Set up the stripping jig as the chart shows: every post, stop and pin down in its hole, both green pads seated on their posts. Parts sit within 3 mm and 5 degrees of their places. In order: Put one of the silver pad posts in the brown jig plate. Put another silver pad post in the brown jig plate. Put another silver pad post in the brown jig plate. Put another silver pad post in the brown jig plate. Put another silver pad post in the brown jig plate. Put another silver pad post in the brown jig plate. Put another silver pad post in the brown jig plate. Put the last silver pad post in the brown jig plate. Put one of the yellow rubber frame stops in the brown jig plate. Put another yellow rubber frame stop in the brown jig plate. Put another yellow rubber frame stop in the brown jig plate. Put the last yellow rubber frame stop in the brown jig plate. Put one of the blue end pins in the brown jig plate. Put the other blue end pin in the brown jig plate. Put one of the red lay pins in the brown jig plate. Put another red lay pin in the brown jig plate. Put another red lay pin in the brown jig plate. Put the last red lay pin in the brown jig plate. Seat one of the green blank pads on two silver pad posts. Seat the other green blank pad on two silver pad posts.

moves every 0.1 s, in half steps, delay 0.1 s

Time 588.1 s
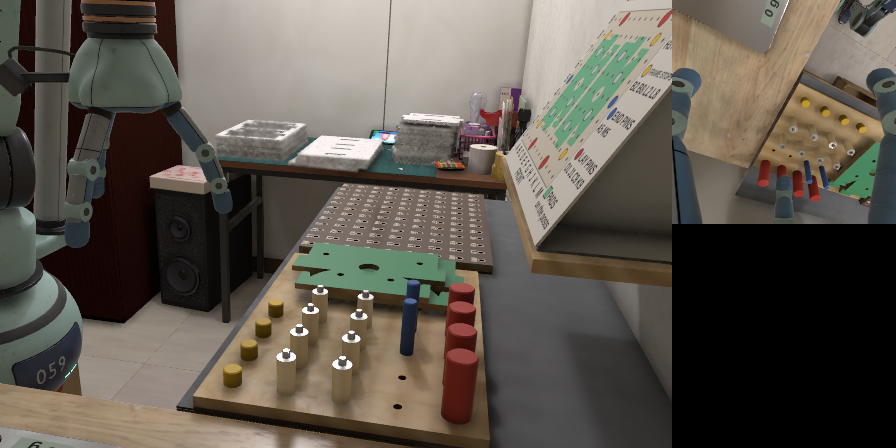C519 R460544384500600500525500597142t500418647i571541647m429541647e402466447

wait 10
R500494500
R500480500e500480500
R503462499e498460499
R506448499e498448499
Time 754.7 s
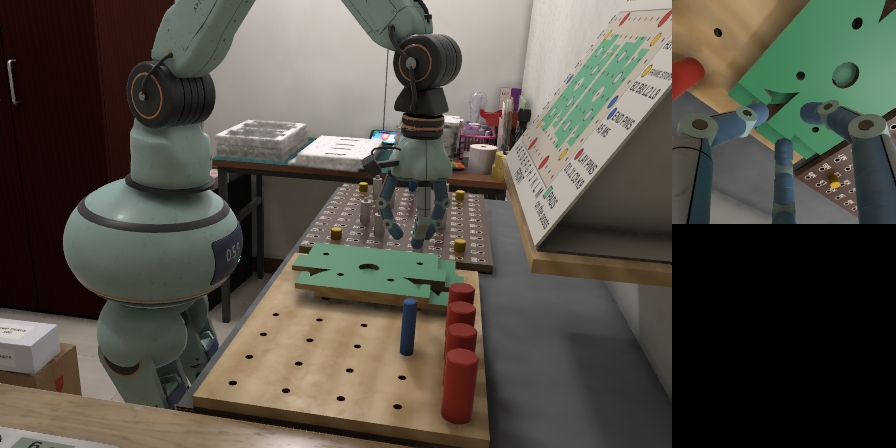C519 R537578462500600502492498600033t500476647i521513647m479512647e480463501

R490502397
R492504401
R491508410
R492510422
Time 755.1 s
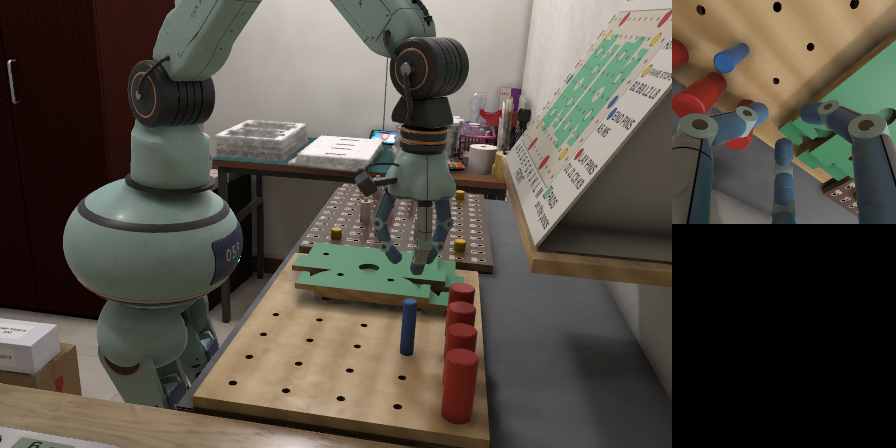C519 R534578439500600501492499600033t500476647i521513647m479512647e481470489

R495510439
R496510459
R497512476
R498510492
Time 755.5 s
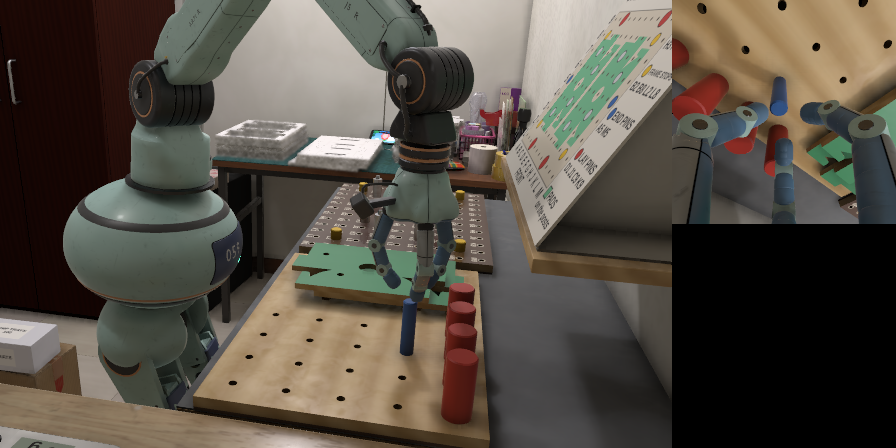C519 R533580425500600501492499600033t500476647i521513647m479512647e481476481

hold
hold
R500500500498500499500
hold
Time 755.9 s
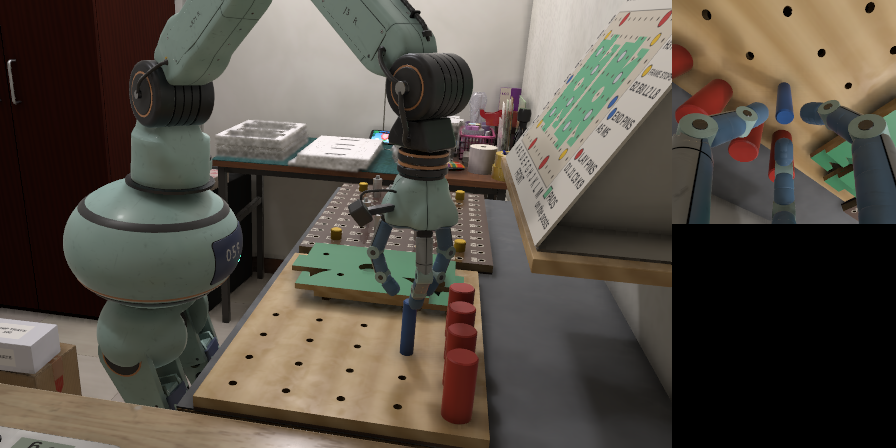C519 R532582424500600501492499600033t500476647i521513647m479512647e482477480

hold
R500508500
R499516502
R499524502
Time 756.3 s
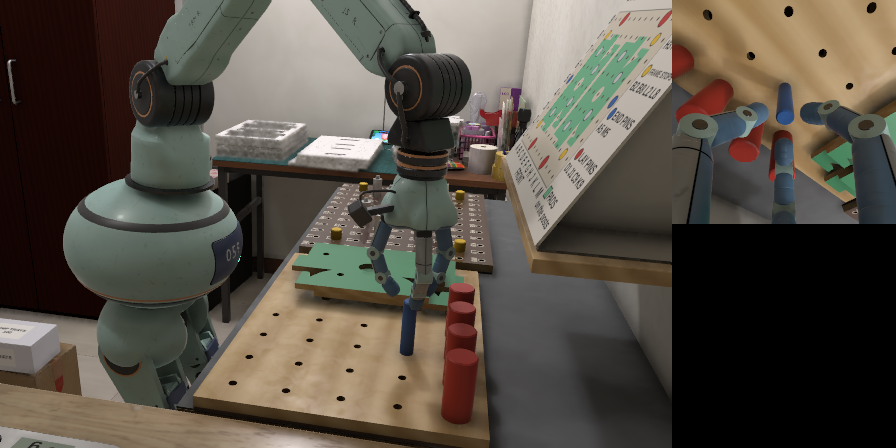C519 R532582424500600500492500600033t500476647i521513647m479512647e482477480

R500524500
R500520500
R500514500
R500508500
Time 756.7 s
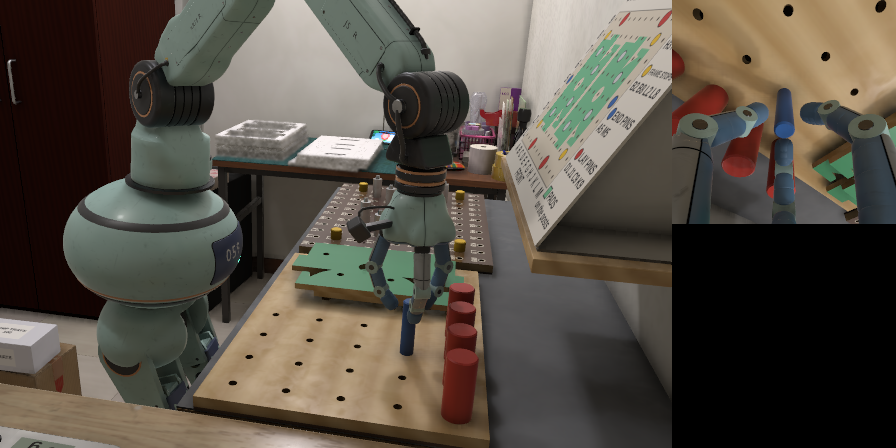C519 R532587424500600500492500600033t500476647i521513647m479512647e483479479

hold
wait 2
Rt500506500i496497500m504498500
hold
Rt500506500i496497500m504498500
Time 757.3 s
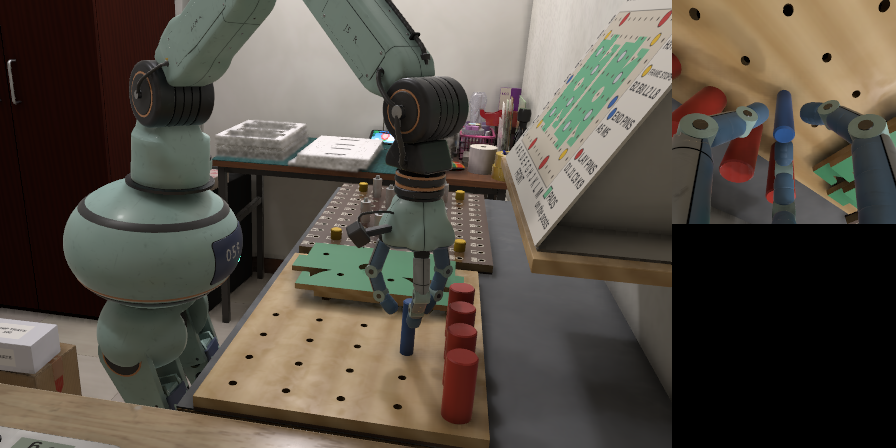C519 R532588424500600500492500600031t500477647i520512647m479512647e483479479

Rt500506500i495497500m504497500
Rt500506500m504497500
Rt500506500i495497500m504497500
Rt500506500i495497500m505498500
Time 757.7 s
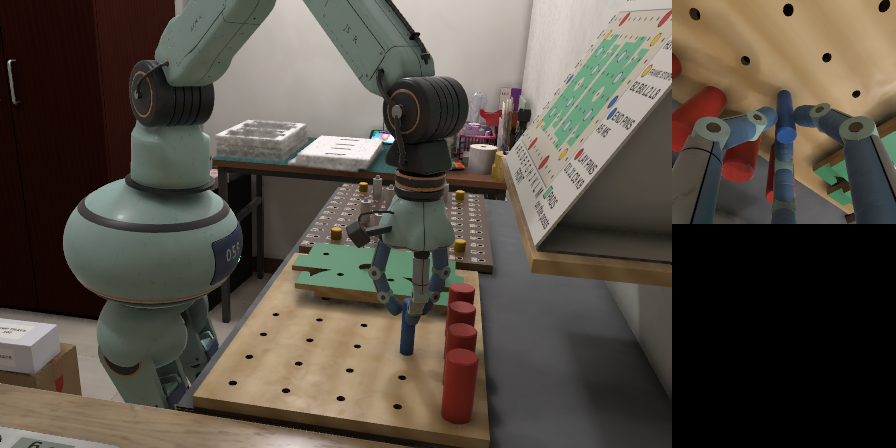C519 R532588424500600500492500600017t500485647i515509647m484509647e483479479

Rt500506497i493496497m507496497
R500500500t500517490i479488486m521488486
Rt500526481i468481472m532481473
Rt500528479i465480468m535480469
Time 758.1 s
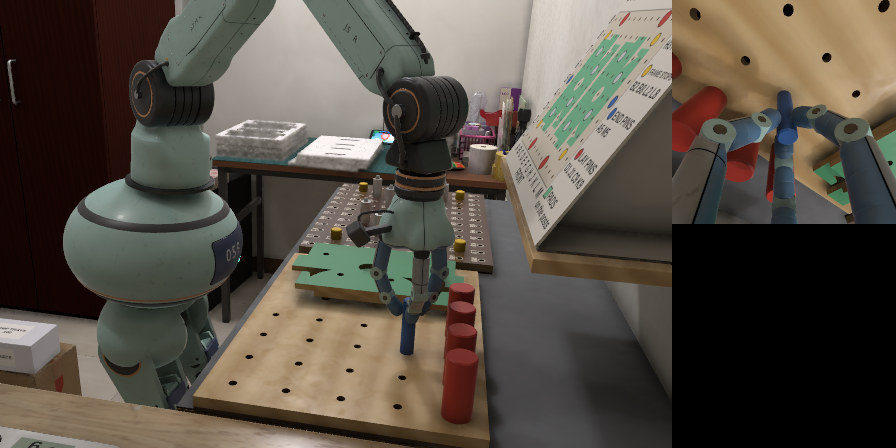C519 R532588424500600500492500600012t500489647i513508647m486508647e483479479

Rt500527481i466481470m534481471
R498498499m534481471
R498494499
R499488502t500526482
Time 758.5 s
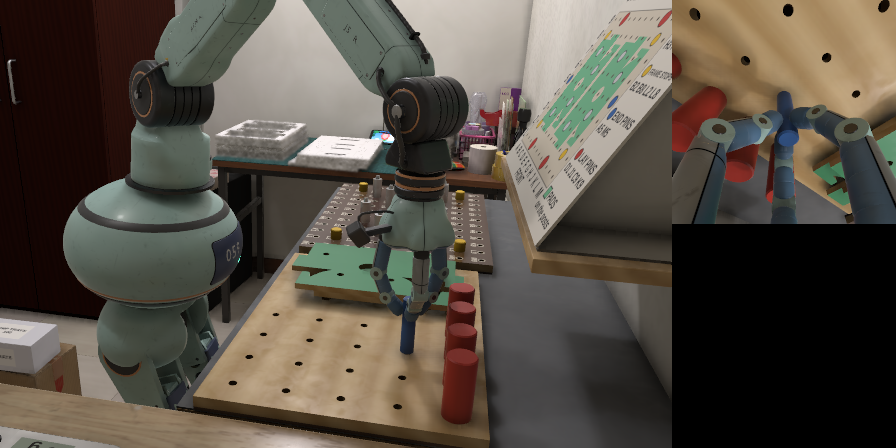C519 R532588424500600500492500600010t500490645i513507646m487507646e483479479

R501480503
R501472506
R501462510
R501458527
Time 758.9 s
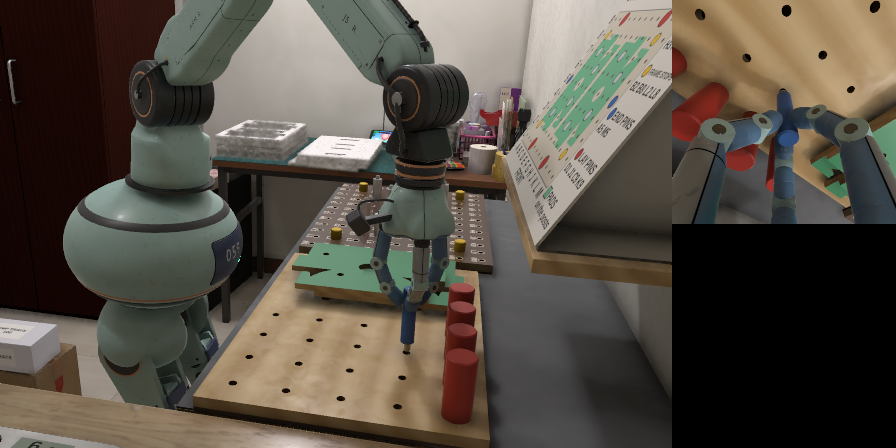C519 R532584425500600500492500600010t500490645i513507646m487507646e482477480

R499462555
R500472579
R499480598
R502486609
